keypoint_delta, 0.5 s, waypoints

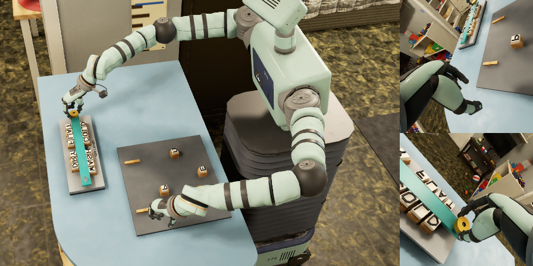R -345 1250 1262, -1 100 0, -94 -1 -33, 10, tips 2 23 105, 23 53 106, 5 38 58. L -17 1204 805, 0 100 0, 90 0 -43, 27, tips 12 -12 104, 13 -67 105, 5 -36 62. Base. Camera 1308, 5 72 69, 100 -8 0

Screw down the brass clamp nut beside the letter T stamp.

R499499499492500498511501505t514508498i491494498m500500499 L500500501t500500500i500500501m499500500 B500500501
